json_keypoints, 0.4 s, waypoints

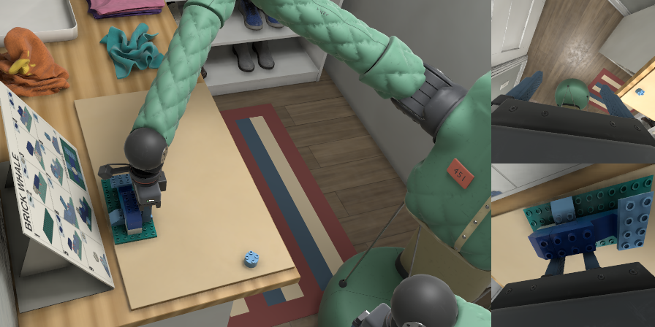R 754 -460 35, 0 0 -100, -37 -93 0, 30. L 718 151 241, 0 0 -100, 0 -100 0, 110. Camera 1238 229 1134, -52 -45 -73, -75 64 14
{"right": {"points": [754.1, -460.0, 155.2, 763.8, -436.8, 35.1, 745.1, -483.6, 35.2]}, "left": {"points": [718.1, 150.9, 361.4, 718.1, 86.1, 241.2, 718.0, 216.1, 241.5]}}

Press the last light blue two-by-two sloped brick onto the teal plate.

{"right": {"points": [754.3, -460.5, 152.9, 766.5, -430.6, 32.9, 742.6, -490.5, 32.9]}, "left": {"points": [719.2, 150.9, 360.6, 719.1, 86.2, 240.4, 719.1, 216.2, 240.7]}}
